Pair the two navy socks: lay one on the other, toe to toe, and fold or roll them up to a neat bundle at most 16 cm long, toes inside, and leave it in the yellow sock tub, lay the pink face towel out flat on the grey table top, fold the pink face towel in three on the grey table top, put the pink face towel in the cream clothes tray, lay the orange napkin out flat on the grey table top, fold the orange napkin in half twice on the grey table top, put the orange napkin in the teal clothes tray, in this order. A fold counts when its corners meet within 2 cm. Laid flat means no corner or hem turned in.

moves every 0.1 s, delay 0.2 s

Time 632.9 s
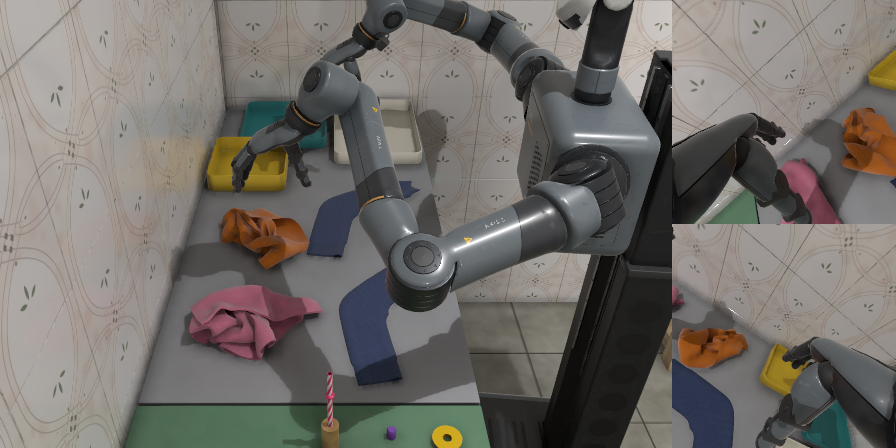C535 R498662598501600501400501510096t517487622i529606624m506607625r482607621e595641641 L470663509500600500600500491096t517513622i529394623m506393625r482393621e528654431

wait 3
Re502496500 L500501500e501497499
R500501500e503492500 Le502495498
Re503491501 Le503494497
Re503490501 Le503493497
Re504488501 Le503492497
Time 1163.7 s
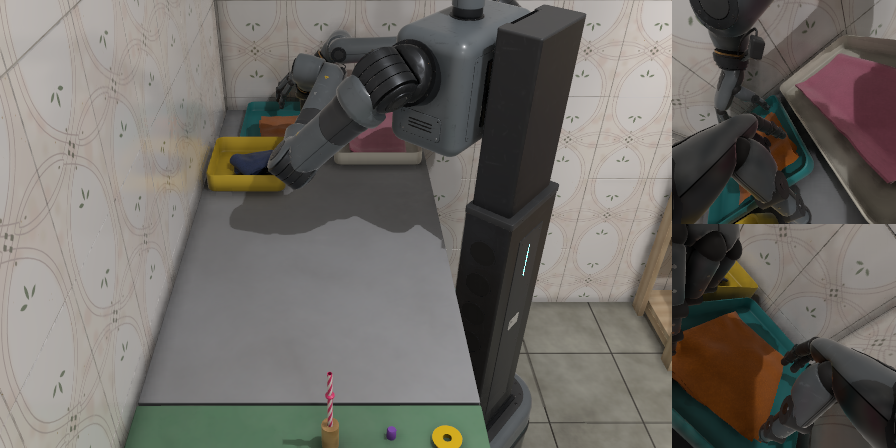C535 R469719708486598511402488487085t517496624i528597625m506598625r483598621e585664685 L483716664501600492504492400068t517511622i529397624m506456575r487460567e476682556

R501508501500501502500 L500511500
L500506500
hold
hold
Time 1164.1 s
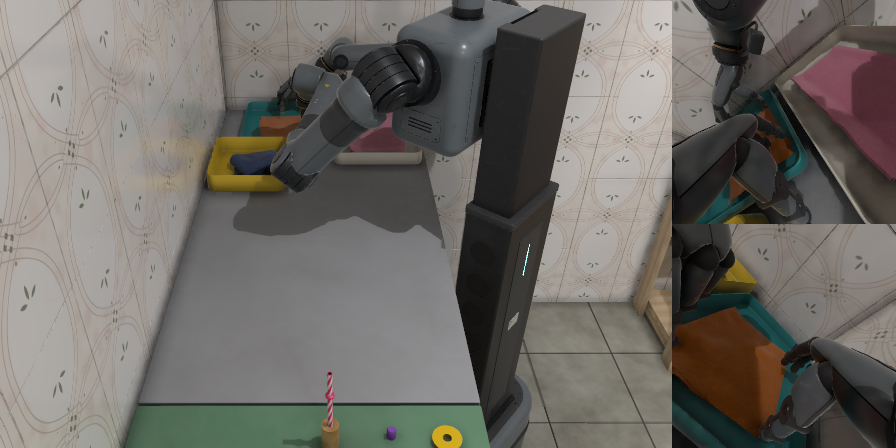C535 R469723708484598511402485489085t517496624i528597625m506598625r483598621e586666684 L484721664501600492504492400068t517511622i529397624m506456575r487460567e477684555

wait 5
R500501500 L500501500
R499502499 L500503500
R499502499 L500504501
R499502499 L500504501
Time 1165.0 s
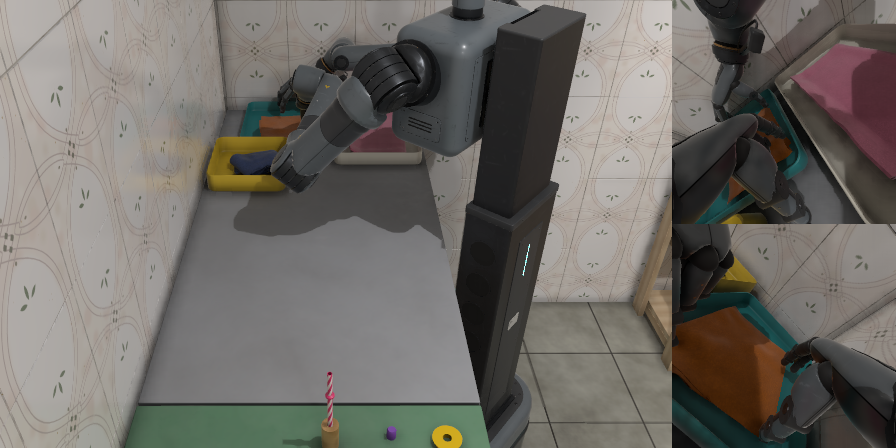C535 R469723708484598511402485489085t517496624i528597625m506598625r483598621e586666684 L483722664501600492504492400068t517511622i529397624m506456575r487460567e477684555

R499502500 L500504501
R500502500 L500504500
R500501500
R500501499
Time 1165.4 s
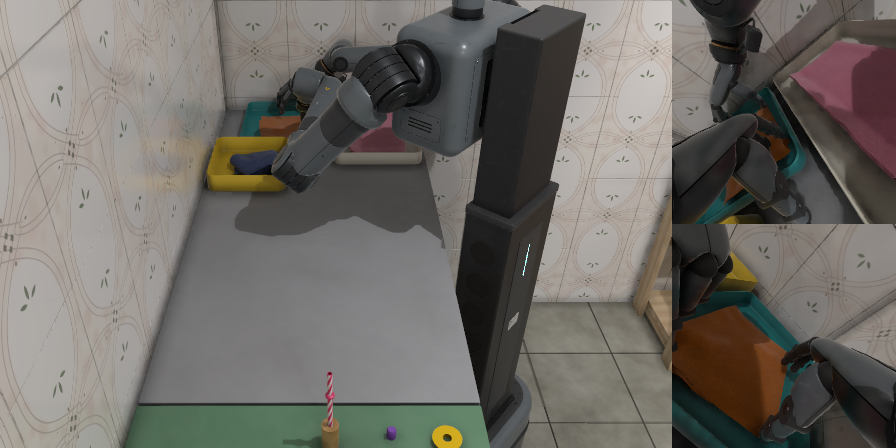C535 R469724708484598511402485489085t517496624i528597625m506598625r483598621e585667683 L483724664501600492504492400068t517511622i529397624m506456575r487460567e478684555

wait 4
R500500500
hold
R500501500
hold
hold
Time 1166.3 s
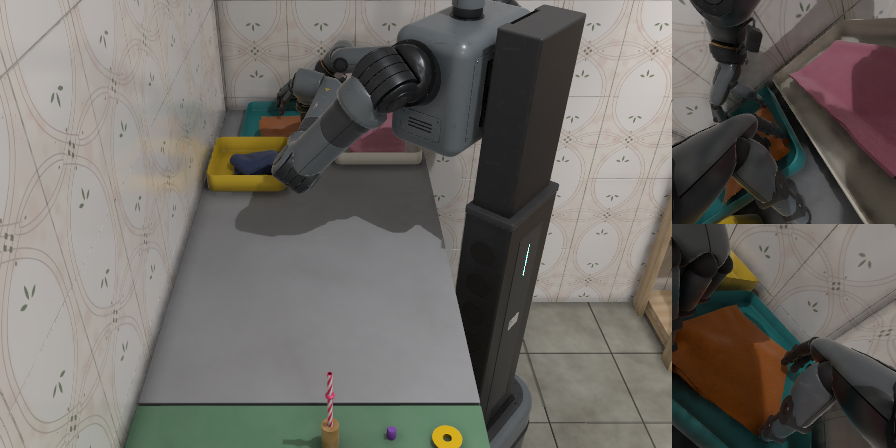C535 R469724708484598511402485489085t517496624i528597625m506598625r483598621e585667683 L483724664501600492504492400068t517511622i529397624m506456575r487460567e478684555

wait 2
L500501500
L500502500
L501502500
L501502500
L500501500
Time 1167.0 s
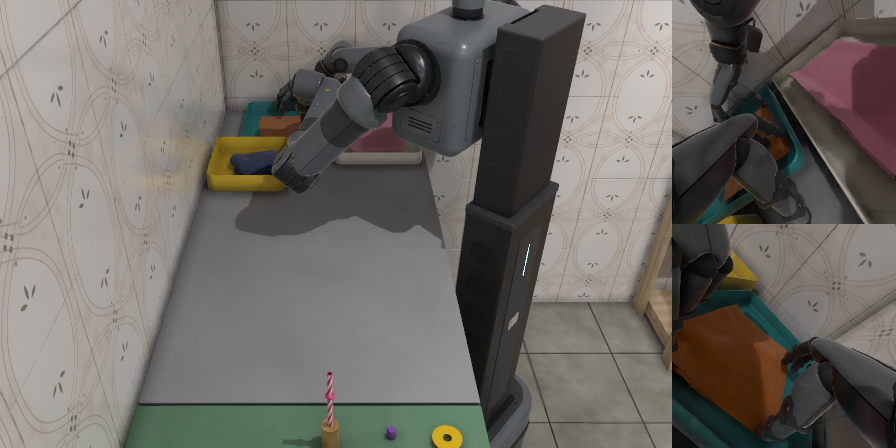C535 R469724708484598511402485489085t517496624i528597625m506598625r483598621e585667683 L483724664500600492504492400068t517511622i529397624m506456575r487460567e478684555

hold
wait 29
R500501500
hold
R501501499
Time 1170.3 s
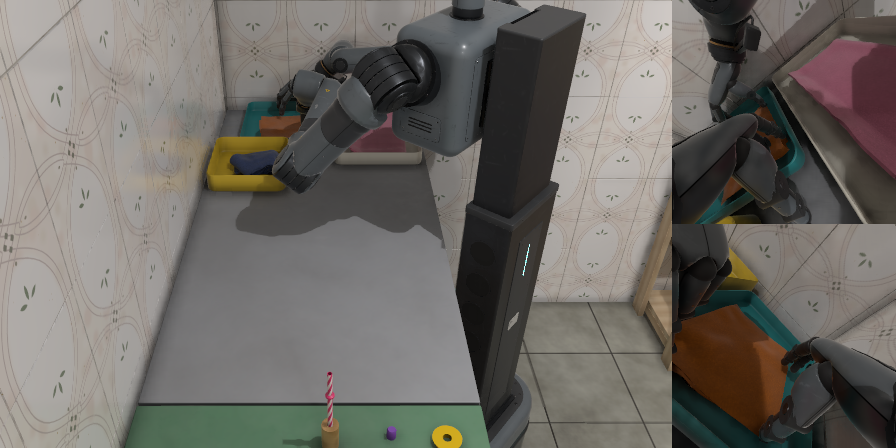C535 R469724708484598511402485489085t517496624i528597625m506598625r483598621e585667683 L483725664501600492504492400068t517511622i529397624m506456575r487460567e478684555

hold
hold
R500500500
hold
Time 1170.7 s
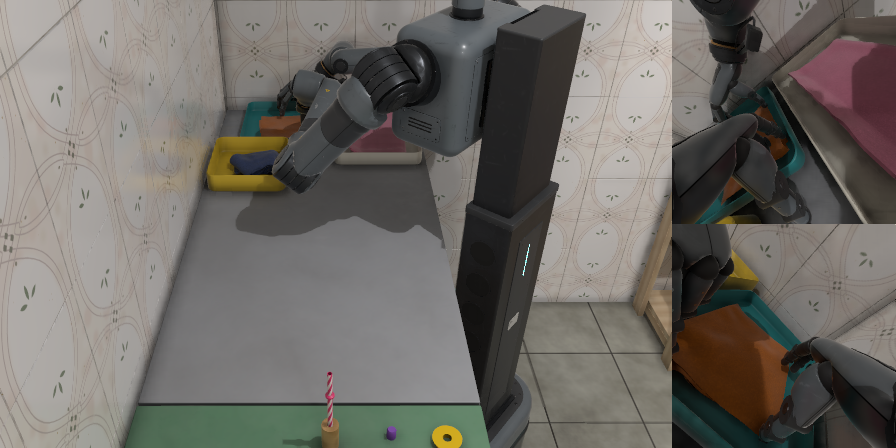C535 R469725708484598511402485489085t517496624i528597625m506598625r483598621e585667683 L483725664501600492504492400068t517511622i529397624m506456575r487460567e478684555

hold
R500500500
L499501500
L498502500
L499503500
hold
L500502500
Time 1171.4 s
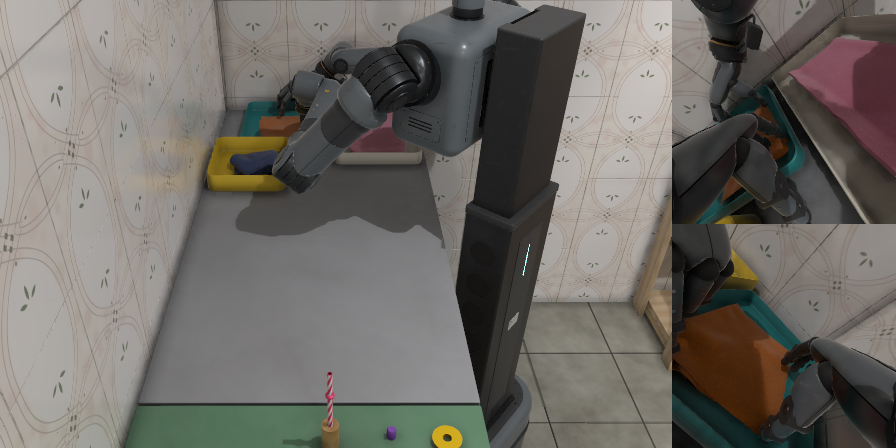C535 R469725708484598511402485489085t517496624i528597625m506598625r483598621e585667683 L483726664501600492504492400068t517511622i529397624m506456575r487460567e478684555

L500502500
hold
L500502499
L500502499499500500500
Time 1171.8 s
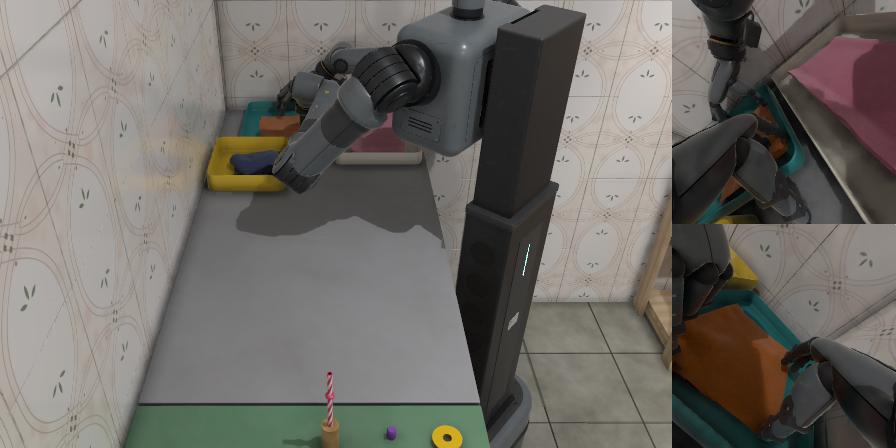C535 R469725708484598511402485489085t517496624i528597625m506598625r483598621e585667683 L483726664500600492504492400068t517511622i529397624m506456575r487460567e478684555

hold
L500502500
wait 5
Li500501500
hold
Li500502500
Li500503501
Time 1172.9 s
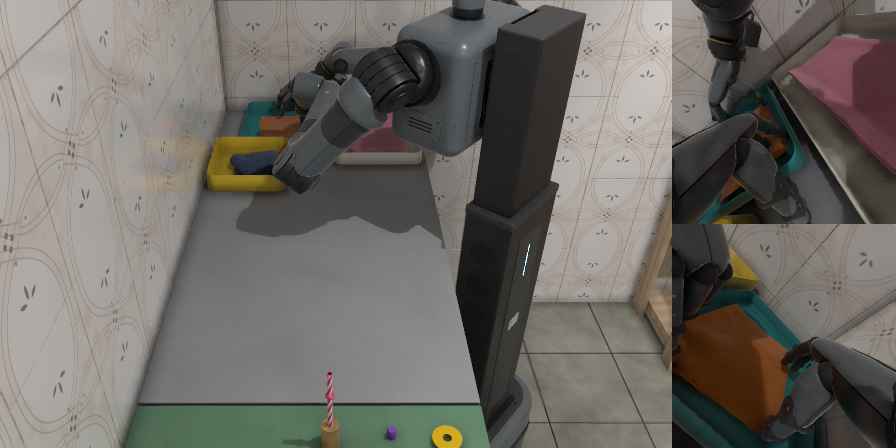C535 R469725708484598511402485489085t517496624i528597625m506598625r483598621e585667683 L483726664501600492504492400068t517511622i529396624m506456575r487460567e478684555

Li499505501
Li499506502
Li499507502
Li499507502
Li499508502
hold
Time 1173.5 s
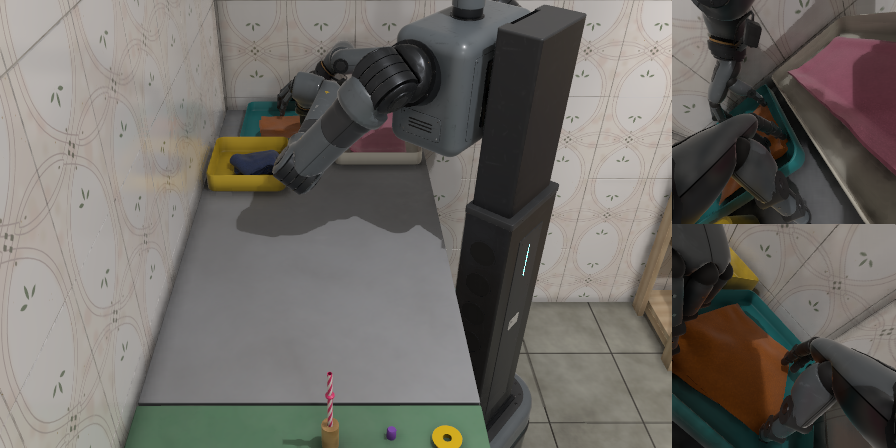C535 R469725708484598511402485489085t517496624i528597625m506598625r483598621e585667683 L483726664501600492504492400066t517511622i528400625m506456575r487460567e478684555

Li499506501
Li499505501
hold
hold
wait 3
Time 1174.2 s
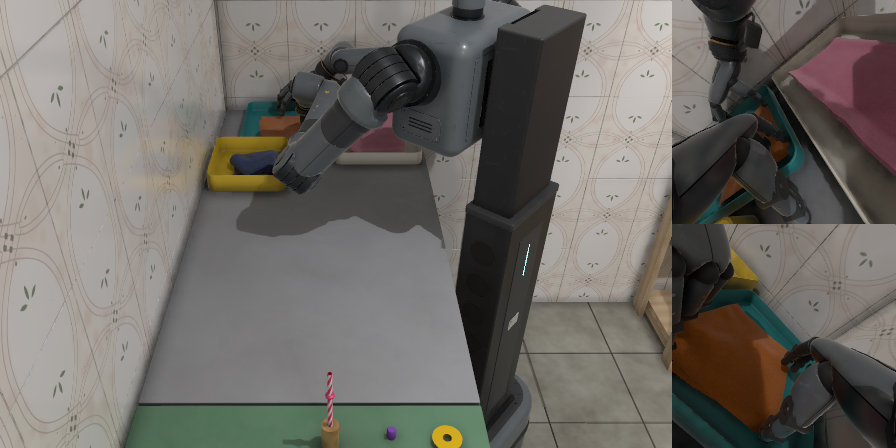C535 R469725708484598511402485489085t517496624i528597625m506598625r483598621e585667683 L483726664501600492504492400064t517511622i528405626m506456575r487460567e478684555

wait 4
Li500502500
hold
hold
R500501500
hold
R500502500 Li500503501
L500503499
Li499504501
hold
hold
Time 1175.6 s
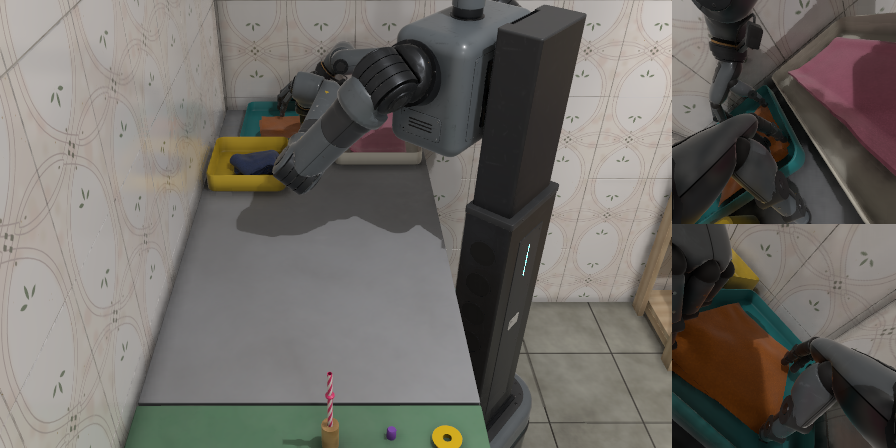C535 R469725708484598511402485489085t517496624i528597625m506598625r483598621e585667683 L483726664501600493504493400063t517511622i528406626m506456575r487460567e478684555

Li500503500
Li500502500
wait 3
L500503498
L500503497i500503501
L499502496
hold
L499503497
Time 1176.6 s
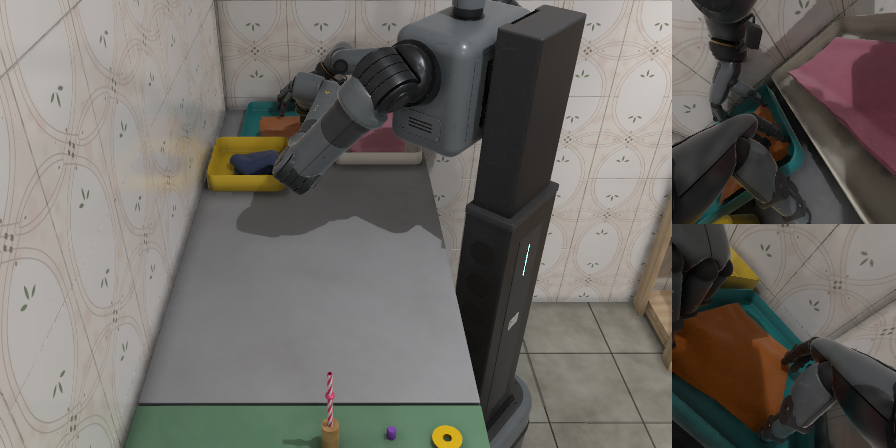C535 R469725708484598511402485489085t517496624i528597625m506598625r483598621e585667683 L483726663501600492504492400064t517511622i528405626m506456575r487460567e478684554

L499503497
R499501500t500501500 L499503496i500503500
L499502496
L499502497i500502500
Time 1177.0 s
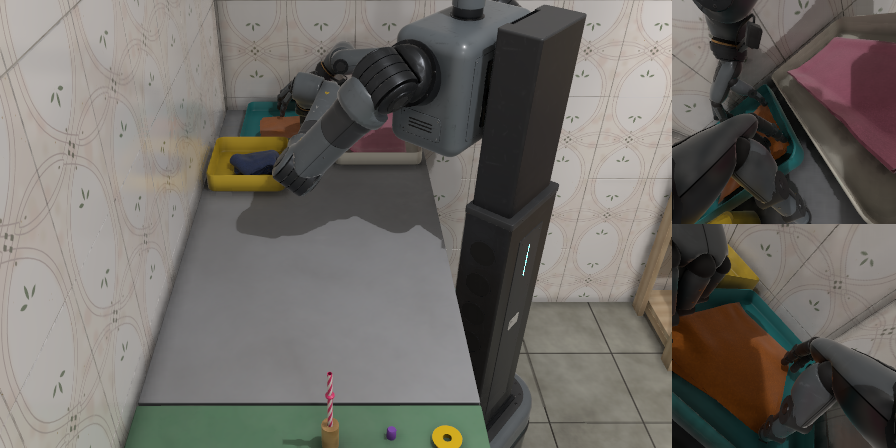C535 R469725708484598511402485489085t517496624i528597625m506598625r483598621e585667683 L483726663501600492504492400064t517511622i528405626m506456575r487460567e478685553

L499502497
R500501501
hold
Li500503501
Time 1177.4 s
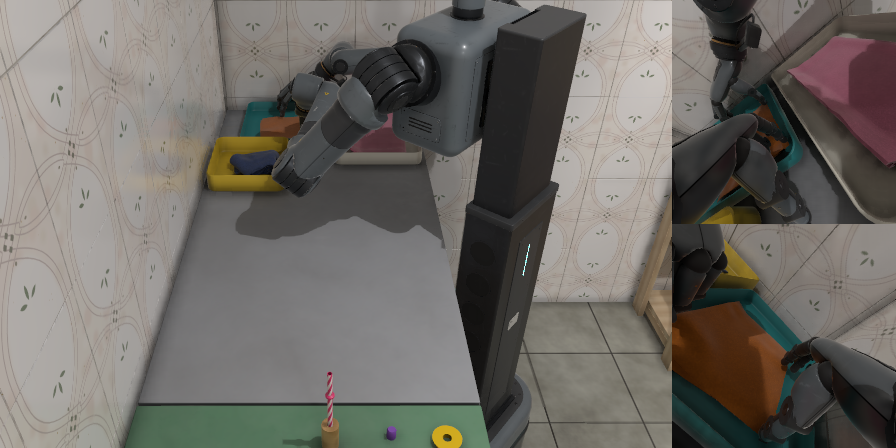C535 R469725708484598511402485489085t517496623i528597625m506598625r483598621e585667683 L483726662501600492504492400064t517511622i528405626m506456575r487460567e478685552

R500501500 L500503500
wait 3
Li500502500
Li500501500
hold
hold
L500501497
L500500495i500501500
L500497495
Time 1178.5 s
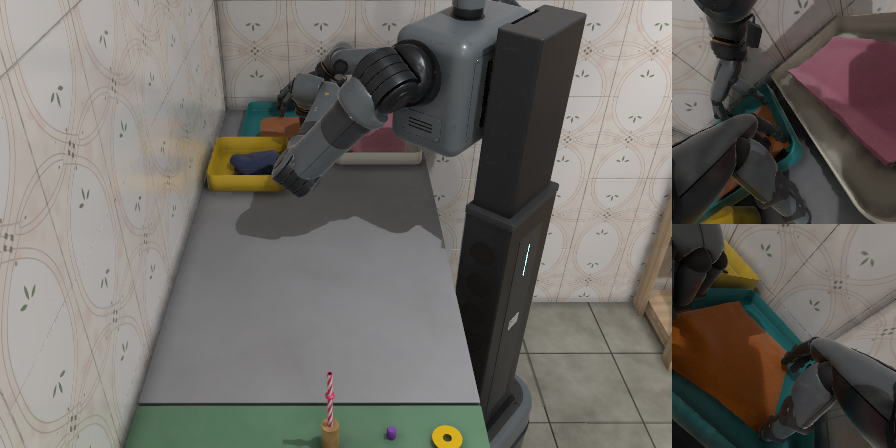C535 R469725708484598511402485489085t517496623i528597625m506598625r483598621e585667683 L483726661500600492504492400064t517511622i528405626m506456575r487460567e478685552

L500493497
R500500500 L499489498i500496499
R500499501t500501501 L499487499i501492498
R500496501 L500484499i501491498
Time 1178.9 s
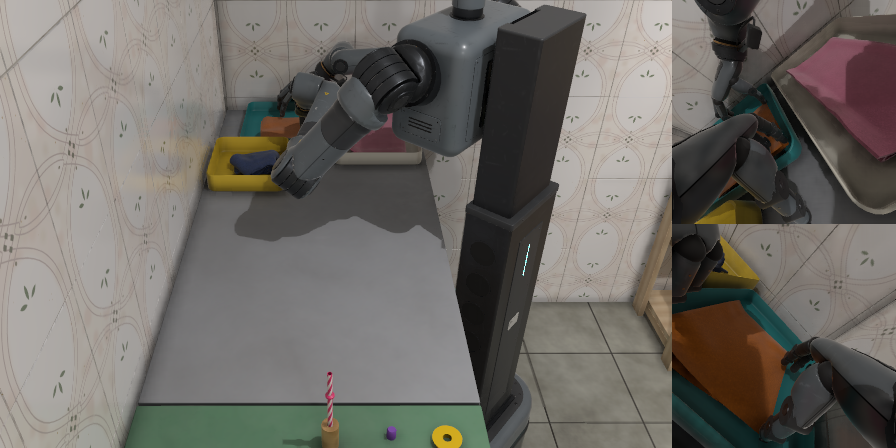C535 R469725708484598511402485489085t517496623i528597625m506598625r483598621e585667683 L483724660501600491504491400063t517511622i528406626m506456575r487460567e477684551

R499492500t500500501 L500481500
R500488499 L500481500
R500485500t500500499 L500482500
R500483501t500500499 L500484500
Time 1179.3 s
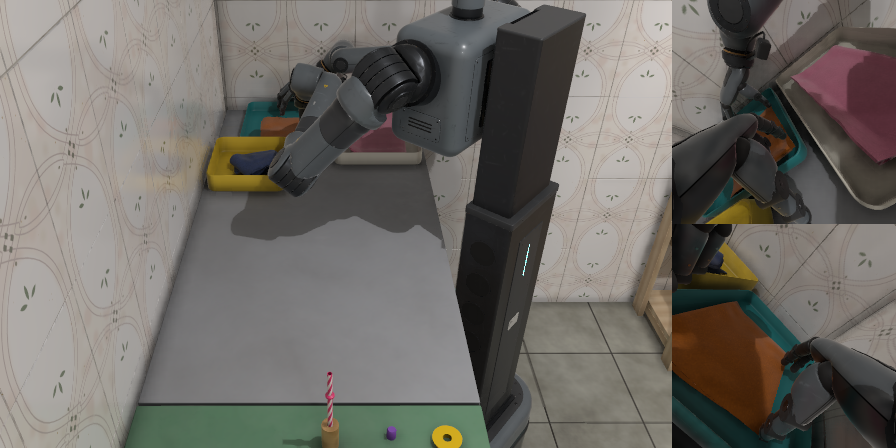C535 R469723708484598511402485489085t517496624i528597625m506598625r483598621e586666684 L483717659500600491504491400068t517511622i529397624m506456575r487460567e475683552

R500482500 L500486500
R500484500 L500489499
R500485499 L500491500
R500489499 L500493500
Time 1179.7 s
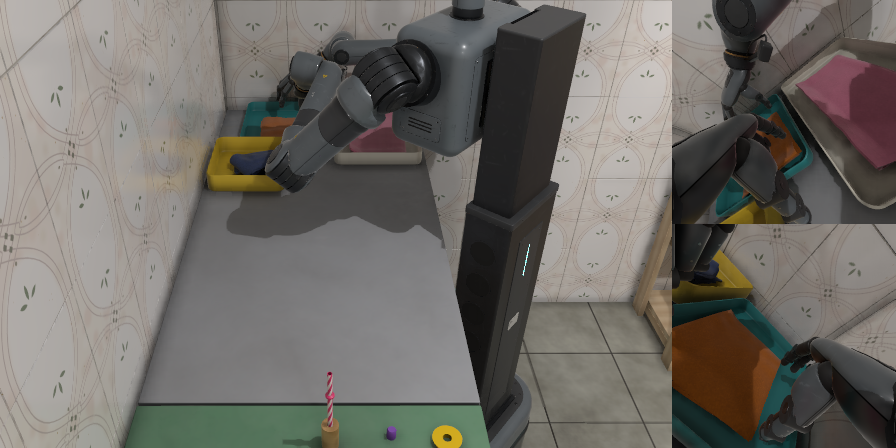C535 R469716708484598511402485489085t517496624i528597625m506598625r483598621e587664685 L483710659500600491504491400068t517511622i529396624m506456575r487460567e474682553

R500493500 L500496500
R500497500
hold
hold
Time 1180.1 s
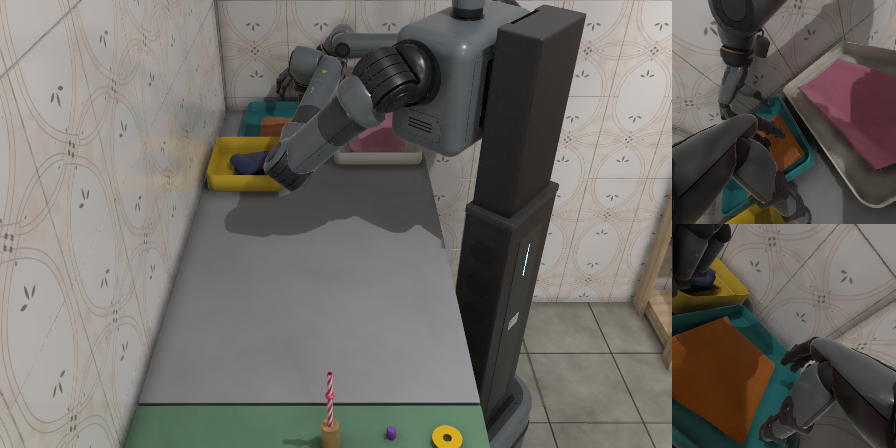C535 R469712708484598511402485489085t517496623i528597625m506598625r483598621e587663686 L483708659501600491504491400068t517511622i529396624m506456575r487460567e474681553

hold
R500500500
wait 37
L495495503
L488491505501499500500
L479486507502497500500
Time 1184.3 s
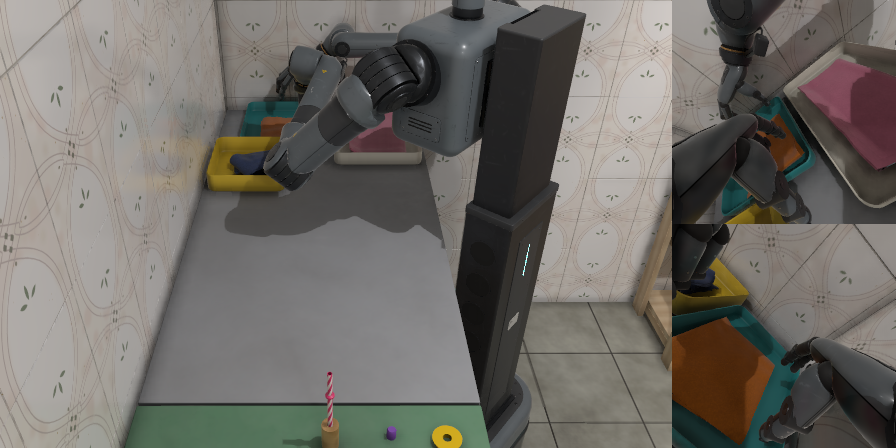C535 R469712708484598511402485489085t517496623i528597625m506598625r483598621e587663686 L481706660500600491504491400068t517511622i529396624m506456575r487460567e473681554

L472484508502496500500
L470485507502496500500
L470488507502496501500
L469491507502496501500
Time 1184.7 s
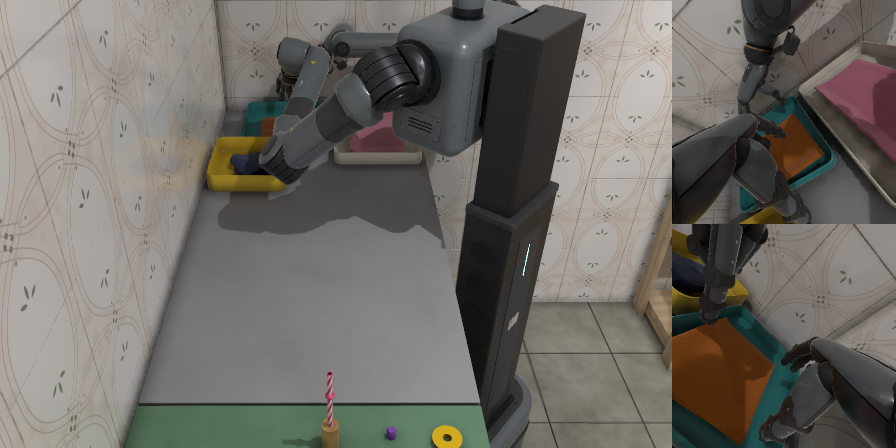C535 R469712708484598511402485489085t517496623i528597625m506598625r483598621e587663686 L471701663501600494509494401068t517511622i529396624m506456575r487460567e471677556

L468494507502496500500
L467496507502497500500
L468496507502497501500
L468497507502497501500
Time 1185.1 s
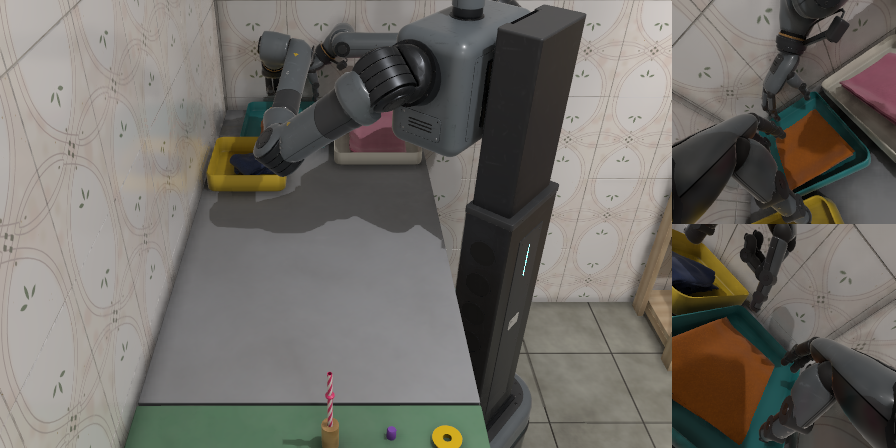C535 R469712708484598511402485489085t517496623i528597625m506598625r483598621e587663686 L457698666501600497514496401068t517511622i529396624m506456575r487460567e468674558

L469499507502497501500
L474499506502497500500
L481499505
L490499503
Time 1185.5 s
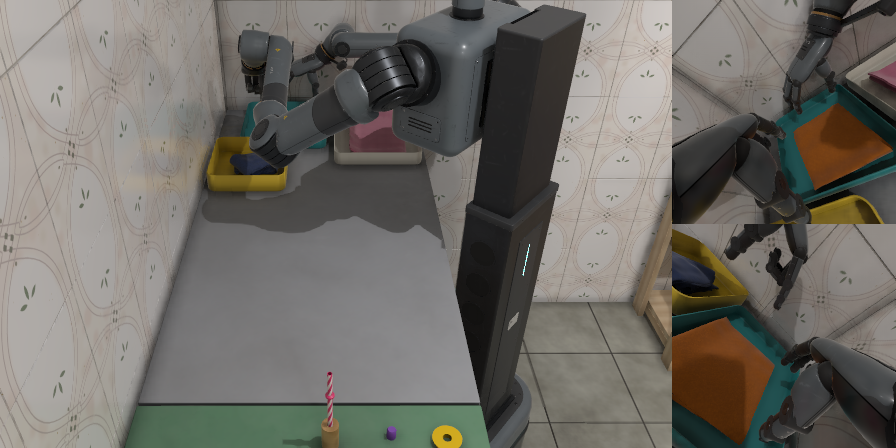C535 R469712708484598511402485489085t517496623i528597625m506598625r483598621e587663686 L443697669501600499519499402068t517511622i529396624m506456575r487460567e466670560

hold
hold
hold
hold
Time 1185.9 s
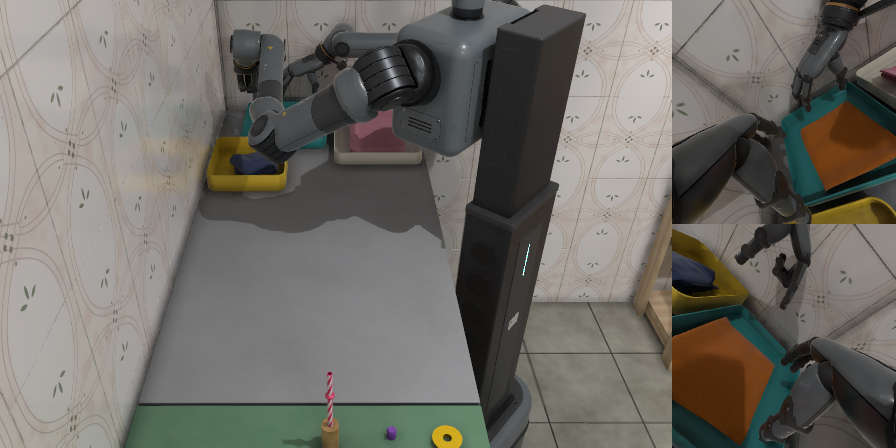C535 R469712708484598511402485489085t517496623i528597625m506598625r483598621e587663686 L442697670500600500519499402068t517511622i529396624m506456575r487460567e466669561

hold
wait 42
Re499504498
Re497516490
Re494526482
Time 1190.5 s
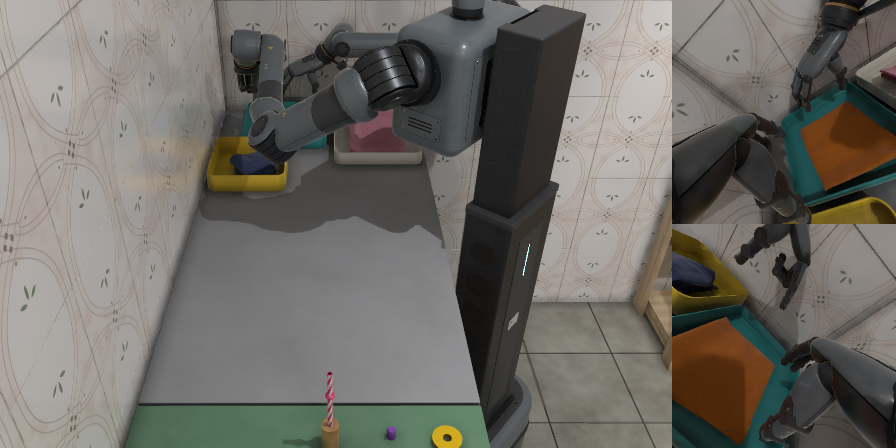C535 R469712708484598511402485489085t517496623i528597625m506598625r483598621e587664685 L442697670500600500519499402068t517511622i529396624m506456575r487460567e466670561

R500500500e491529478
Re488528477
Re486526475
Re484523473
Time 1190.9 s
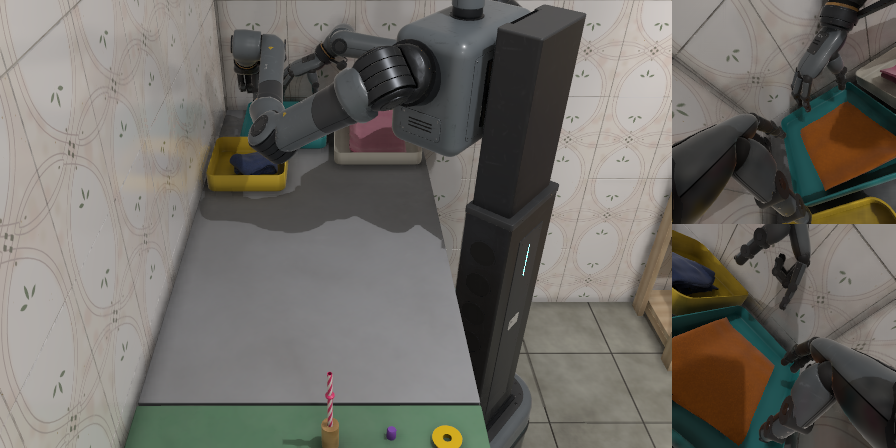C535 R469712708484598510402485489085t517496623i528597625m506598625r483598621e584675677 L442697670500600499519499402068t517511622i529396624m506456575r487460567e466670561

Re481520472
Re480518472
R500498499t500496500i500504500m500504500r500504500e481513476 L501499498500499500500
R502492499500501498500t500491499i501509499m500509500r499509500 L502496492500498500500t500502500i500498500
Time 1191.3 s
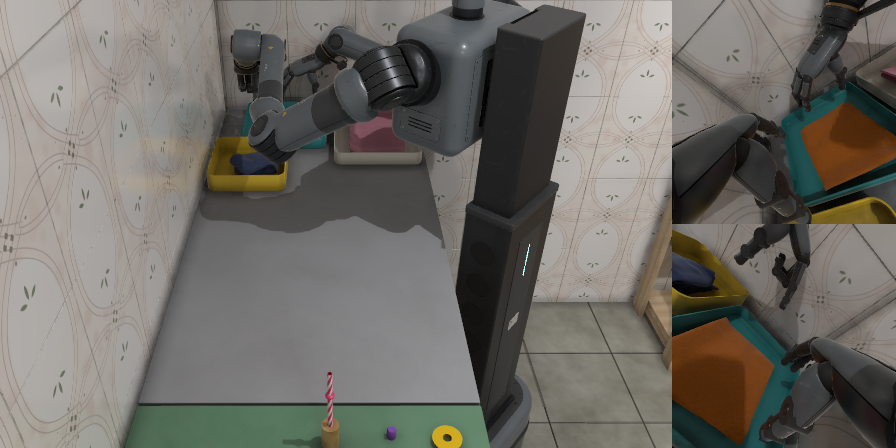C535 R469712708483598510402485489085t517496623i528597625m506598625r483598621e576684665 L442697670500600499519499402068t517511622i529396624m506456575r487460567e466670561

R505483498500502498500 L503492484500497501500
R509474495499503497500 L505489476500496501500
R513470492498503496500 L506487470500495500500
R516469491498503496500r500501500e502500501 L506487466500494500500
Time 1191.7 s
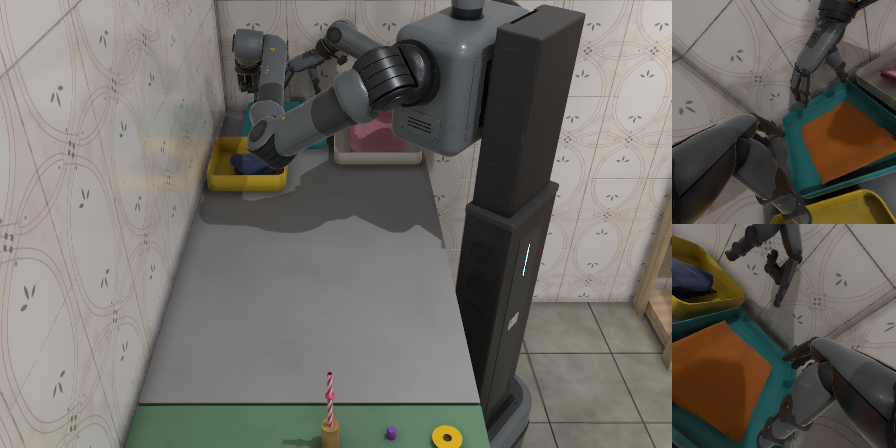C535 R471706707487599510401487492096t517488622i529606623m506606625r482606621e574685662 L443694664499600500523500403071t516513622i529395624m506456575r487460567e465672556

R519473490497504496500 L506489466500494500500
R523478488497506496500 L505491468500494500500
R528481487497507496500 L504493470500494499500
R532483485497507496500 L504493472499493499500
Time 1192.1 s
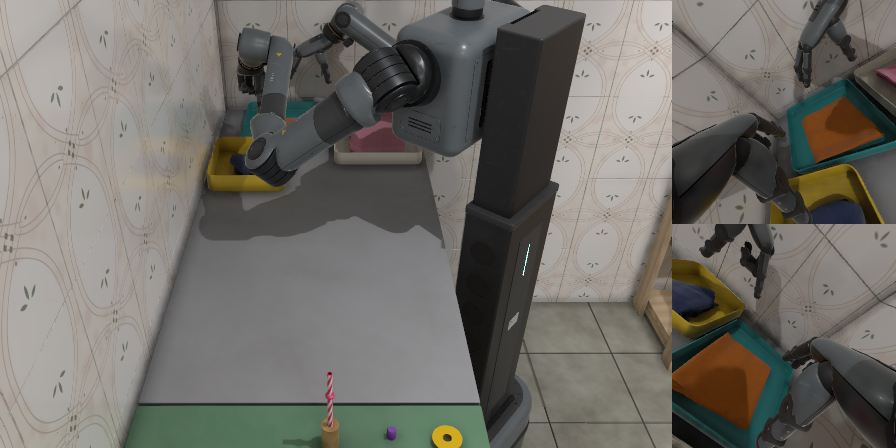C535 R479694703493599507400493499096t517487622i529606623m506607625r482607621e577686662 L446690649499600501532501405071t516513622i529395624m506456575r487460567e466675543

R535484484497507496500 L504493473499493500500
R537487485497508497500 L503494472499494500500
R539490485496508497500 L502496472499494500500
R539494486497507497500 L502497472500494500500
